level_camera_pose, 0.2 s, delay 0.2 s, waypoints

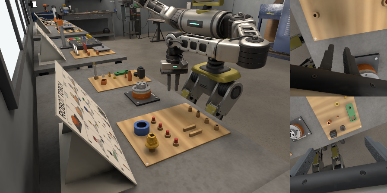R -114 96 1207, 0 100 0, -30 0 96, 110. L 113 355 807, -1 100 0, -100 -1 -7, 22. Base. Camera 1236, -1 44 90, 100 2 0
R472524552500600500470500596110 L528589452499600500400499493022 B500500500

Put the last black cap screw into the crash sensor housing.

L547593433500600500400500493022
